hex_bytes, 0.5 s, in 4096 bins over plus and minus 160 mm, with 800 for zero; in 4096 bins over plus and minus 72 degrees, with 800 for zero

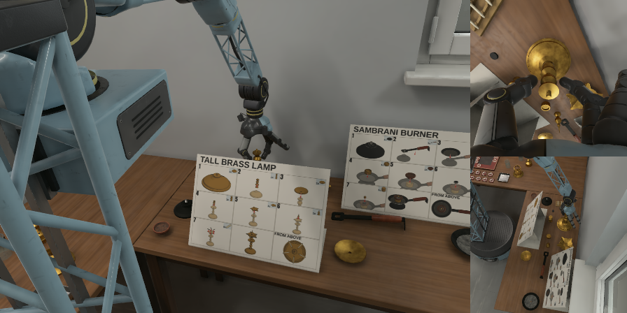R 36 668 1133, 0 100 0, 84 0 55, 42, tips 0 -34 176, 30 125 157, 0 32 178, -30 123 159. Camera 805, -4 50 86, 100 7 0

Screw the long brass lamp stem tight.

8067FD7F87F67FF1CFB8F800800800800800800800800800800800800
